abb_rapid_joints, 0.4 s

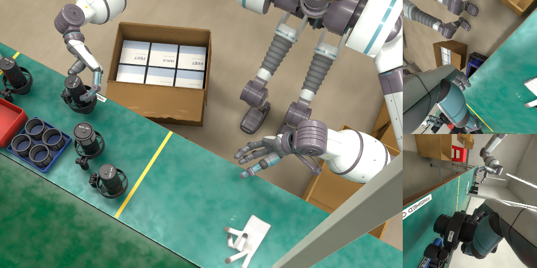R joints 24 59 29 101 -58 60 50, 685 -557 131, 92 13 -38, -10 99 10, 43, tips 23 23 153, 30 88 154, 6 85 154. L joints 86 46 -46 131 77 -75 -119, 639 34 124, 73 -54 -43, 64 33 69, 89, tips 21 -3 153, 30 -113 155, 5 -113 155. Torso joints 280. Camera 1167 121 1438, -38 -18 -91, -48 88 3
T_ROB_R: MoveAbsJ [24.2,58.9,28.9,100.7,-57.9,60.0,49.5], vmax, fine, tool0;
T_ROB_R: g_MoveTo 42.7;
T_ROB_R: Set_thumb [22.5,23.4,153.1];
T_ROB_R: Set_index [29.9,87.8,154.4];
T_ROB_R: Set_middle [5.8,85.2,153.9];
T_ROB_L: MoveAbsJ [85.5,46.4,-46.2,130.6,77.5,-74.8,-119.1], vmax, fine, tool0;
T_ROB_L: g_MoveTo 89.4;
T_ROB_L: Set_thumb [21.3,-2.9,153.4];
T_ROB_L: Set_index [29.8,-112.8,154.6];
T_ROB_L: Set_middle [5.5,-112.7,154.7];
Set_torso [279.7];

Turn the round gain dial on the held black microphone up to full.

T_ROB_R: MoveAbsJ [23.3,56.3,28.0,100.3,-59.8,59.1,44.3], vmax, fine, tool0;
T_ROB_R: g_MoveTo 27.9;
T_ROB_R: Set_thumb [24.6,60.4,142.1];
T_ROB_R: Set_index [29.0,62.7,147.2];
T_ROB_R: Set_middle [6.1,76.3,150.9];
T_ROB_L: MoveAbsJ [85.5,46.4,-46.2,130.6,77.4,-74.8,-119.1], vmax, fine, tool0;
T_ROB_L: g_MoveTo 89.3;
T_ROB_L: Set_thumb [21.4,-2.8,153.4];
T_ROB_L: Set_index [29.7,-113.1,154.6];
T_ROB_L: Set_middle [5.5,-113.0,154.7];
